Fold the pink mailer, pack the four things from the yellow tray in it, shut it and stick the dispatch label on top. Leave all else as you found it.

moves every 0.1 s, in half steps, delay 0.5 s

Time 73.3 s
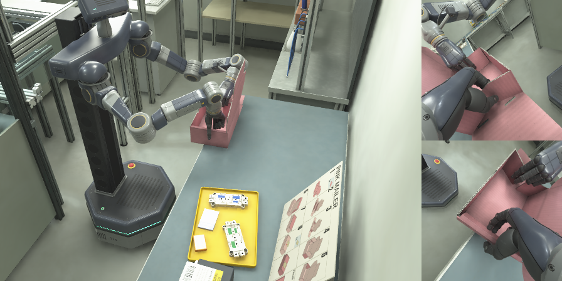C541 R504770568492593463519538591026t515528623i524567625m506569625r490541563l479540557e440732532 L512773620482597484546523586000t517459623i525449626m506447626r490458555l478457551e483763690

Rt500508498m500497499r500500499
Rt501508499i499495499m500497500l500500499
Rt501509499i499494499
Rt501510498i499494499m500497500r500500498l500500499 L498508502
R497502503t501512497i500493499m500496499r500501498l500501498 L497524507500498508500
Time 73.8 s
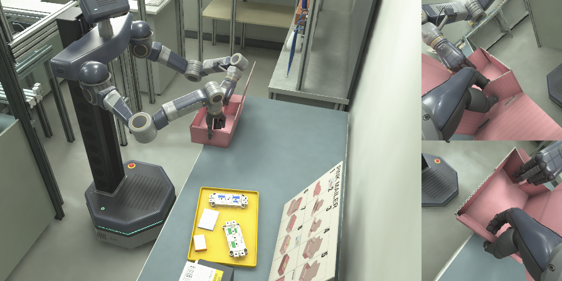C541 R504770568492593463519537591021t515529623i524565625m506565624r490541563l479540557e439732531 L512773620483597484547522586000t518459623i525449626m506447625r490457556l478458551e483763690

R495502505m500496499r500500497 L494542511501496516500
R495502505t501507499i500496499m500499500r500500497l500501498 L495546513
R499504506t502502500i500498500r500501497l500501498 L499546515504496511500
R504504507498498500500t501499500i500499500m500502501
Rt501498500m500502501r500501500l500500499
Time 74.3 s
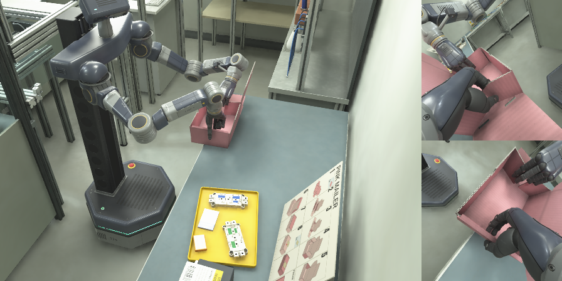C541 R504770567492593464519537591016t515532623i523562625m506562624r490541562l479540556e439732531 L512773620482597484547522586000t518459623i525449626m506447625r490458555l478458551e483763690

Rt501499500i500501500m500503501r500500501l501499501
Rt500499500r500499503l501499502
Rr500499503l501499503
Rr500499503
Rl500499502
